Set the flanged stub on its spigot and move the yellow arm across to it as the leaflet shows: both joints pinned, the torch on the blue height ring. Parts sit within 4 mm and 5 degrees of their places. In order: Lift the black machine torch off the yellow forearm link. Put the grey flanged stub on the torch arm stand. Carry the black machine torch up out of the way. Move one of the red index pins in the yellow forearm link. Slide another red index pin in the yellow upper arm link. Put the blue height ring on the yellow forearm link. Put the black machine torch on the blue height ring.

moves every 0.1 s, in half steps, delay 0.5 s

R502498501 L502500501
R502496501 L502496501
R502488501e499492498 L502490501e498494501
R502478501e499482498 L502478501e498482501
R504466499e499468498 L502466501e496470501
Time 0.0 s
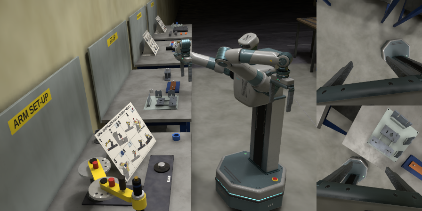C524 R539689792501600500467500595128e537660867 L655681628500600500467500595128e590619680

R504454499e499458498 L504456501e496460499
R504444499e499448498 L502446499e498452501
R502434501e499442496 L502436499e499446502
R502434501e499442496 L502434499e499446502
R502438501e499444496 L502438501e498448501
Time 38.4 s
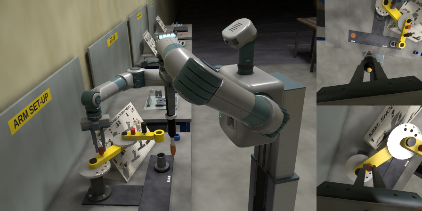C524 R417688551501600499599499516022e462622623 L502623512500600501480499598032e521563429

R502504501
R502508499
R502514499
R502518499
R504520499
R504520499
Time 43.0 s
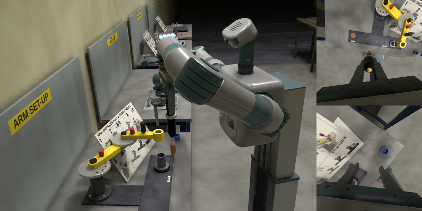C524 R497710649504599486595500530078e560620710 L502623513500600500480500598032e521563429

R512550511e479506501
R507540504e477510500
R504522501500500500500
hold
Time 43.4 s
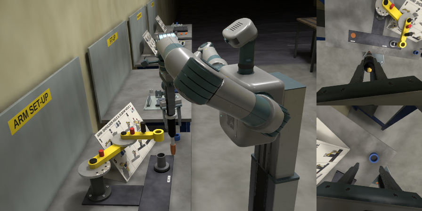C524 R509724661504599485595500531078e570617710 L502623513500600500480500598032e521563429

hold
hold
hold
hold
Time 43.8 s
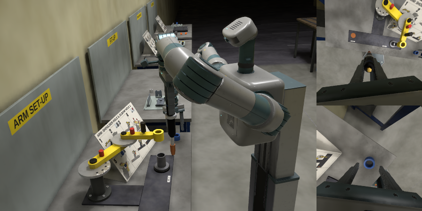C524 R511732663505599485595500532078e568618710 L502623513500600500480500598032e520562429

hold
hold
R501498496
hold
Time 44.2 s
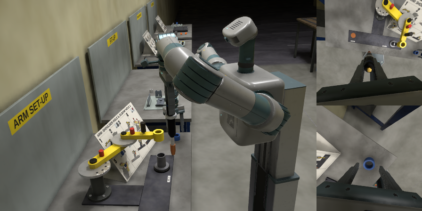C524 R511733663505599485595500532078e567618710 L502623513500600500480500598032e520562429

R501498496
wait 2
R503508497
R503520495
R503534497
R505542497
R504540499
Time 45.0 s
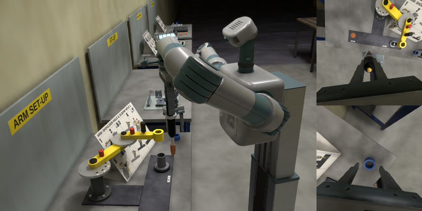C524 R510733663505599485595500532078e567618710 L502623513500600500480500598032e520562429

R504532499
R502518499
hold
hold
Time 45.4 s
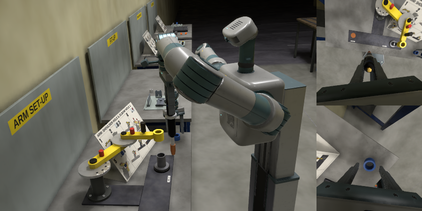C524 R511738663505599485595500532078e563619710 L502623513500600500480500598032e520562429

hold
R502500501500500500460
R502502501500500500460
R501500502500500500460
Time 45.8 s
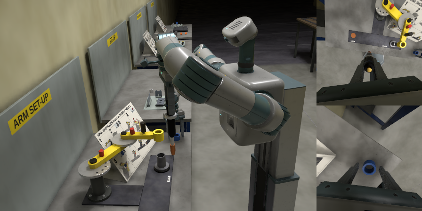C524 R511743663505599485595500532078e560620710 L502623513500600500480500598032e520562429

R502496501
R502482501500500500468
R502466499
R496436491500498500500
R489408480500496500500e535490501
